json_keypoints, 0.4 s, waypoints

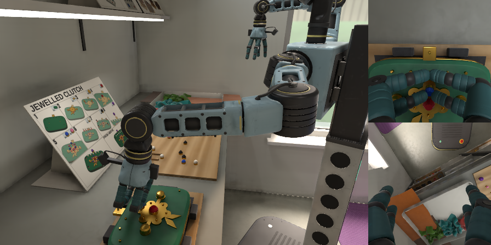R 365 -247 327, 0 0 -100, 0 100 0, 112, tips 19 -66 131, 19 66 131, -19 66 131, -19 -66 131. L 238 686 67, 12 7 -99, 48 -88 0, 0, tips 19 6 108, 19 -7 108, -19 -10 110, -19 10 110. Base. Camera -167 1001 476, 58 -73 -36, -78 -62 0
{"right": {"points": [365.1, -247.3, 447.1, 364.9, -313.1, 327.1, 364.8, -181.4, 327.1], "thumb": [18.6, -65.8, 131.2], "index": [18.6, 65.7, 131.2], "middle": [-18.6, 65.7, 131.2], "ring": [-18.6, -65.7, 131.2]}, "left": {"points": [223.3, 677.3, 185.4, 242.8, 676.8, 66.6, 233.3, 694.4, 66.7], "thumb": [18.6, 6.1, 108.4], "index": [18.6, -6.8, 108.1], "middle": [-18.6, -10.4, 109.8], "ring": [-18.6, 10.2, 109.6]}, "base": [0.0, 0.0, 0.000]}

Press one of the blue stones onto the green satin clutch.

{"right": {"points": [365.3, -247.6, 447.0, 365.0, -313.2, 326.9, 365.0, -181.5, 327.2]}, "left": {"points": [225.0, 677.1, 179.7, 244.6, 676.7, 60.9, 235.0, 694.3, 60.9], "thumb": [18.6, 4.8, 107.6], "index": [18.6, -4.4, 106.6], "middle": [-18.6, -5.1, 106.5], "ring": [-18.6, 4.9, 106.4]}, "base": [-0.1, 0.1, 0.000]}
